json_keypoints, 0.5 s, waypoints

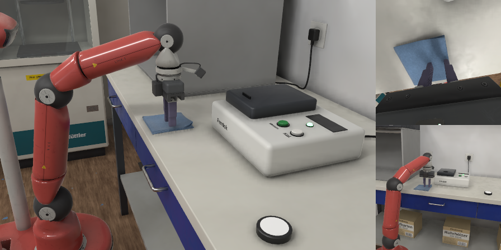R 407 -140 925, 0 0 -100, 0 -100 0, 28. Camera 134 -1031 1315, 31 86 -40, 94 -34 0
{"arm": {"points": [406.7, -140.2, 1045.0, 407.1, -116.3, 924.9, 407.1, -164.4, 925.0]}}

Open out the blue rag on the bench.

{"arm": {"points": [406.7, -140.6, 1036.1, 407.1, -118.2, 916.1, 407.1, -163.2, 916.1]}}
